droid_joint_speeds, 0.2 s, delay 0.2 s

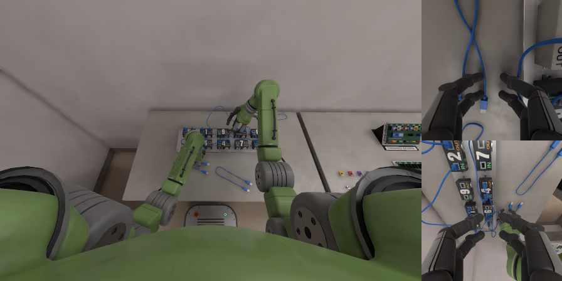R joints 1 -10 74 50 85 -147 -110, 514 -108 248, -1 39 -92, -100 2 2, 27, tips 18 -21 147, 18 21 147, -18 21 147, -18 -22 147. L joints -19 -13 35 70 37 -113 -133, 430 76 20, 0 0 -100, 99 -16 0, 27, tips 19 21 147, 18 -22 146, -18 -21 146, -18 21 146. Torso joints 812. Base. Head 0 60. Camera 100 -1 841, 49 0 -87, 0 -100 0

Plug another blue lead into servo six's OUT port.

[0.00, 0.02, -0.01, -0.01, 0.00, 0.00, 0.00, 0.79, 0.000, 0.000, 0.000, 0.000, 0.000, 0.000, 0.000, 0.000, 0.000, 0.000, 0.000, 0.000, -0.44, -0.03, 0.14, -0.03, 0.09, -0.10, 0.49, 0.79, 0.000, 0.000, 0.000, 0.000, 0.000, 0.000, 0.000, 0.000, 0.000, 0.000, 0.000, 0.000, 0.000, 0.000, 0.000, 0.00, 0.00, 0.00]
